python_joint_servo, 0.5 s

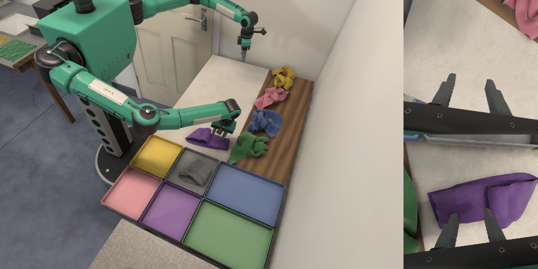R joints 72 2 -89 50 -96 89 -53, 659 10 58, -22 -4 -97, -96 -19 23, 41. L joints 83 67 -88 86 88 -85 40, 604 505 203, -1 -1 -100, 34 -94 1, 50. Torso joints 687. Base. Camera 894 -696 1013, -26 56 -79, 91 42 0
right.servo_j([1.252, 0.039, -1.556, 0.876, -1.679, 1.545, -0.919])
right.gripper.move(0.041)
left.servo_j([1.448, 1.162, -1.538, 1.504, 1.533, -1.487, 0.692])
left.gripper.move(0.050)
torso.move(0.687)
base.move(0.000, 0.000, 0.000)

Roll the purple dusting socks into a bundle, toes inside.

right.servo_j([1.259, 0.028, -1.571, 0.838, -1.757, 1.409, -0.936])
right.gripper.move(0.046)
